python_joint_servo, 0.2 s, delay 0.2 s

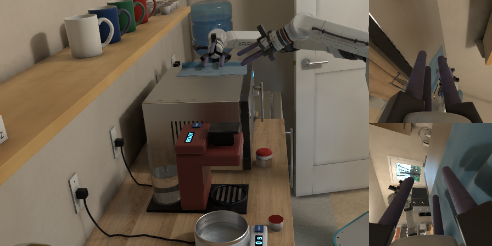R joints 143 94 48 83 138 69 -61, 631 -548 333, 70 70 -17, 55 -67 -49, 70. L joints 103 7 100 80 61 53 105, 686 -284 392, 51 -72 -47, 27 -38 88, 30. Torso joints 779. Camera 1713 889 793, -49 -78 -38, -82 56 -10
right.servo_j([2.502, 1.646, 0.831, 1.447, 2.409, 1.202, -1.057])
right.gripper.move(0.070)
left.servo_j([1.791, 0.120, 1.745, 1.396, 1.057, 0.932, 1.826])
left.gripper.move(0.030)
torso.move(0.779)

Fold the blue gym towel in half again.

right.servo_j([2.492, 1.649, 0.815, 1.452, 2.420, 1.190, -1.076])
right.gripper.move(0.064)
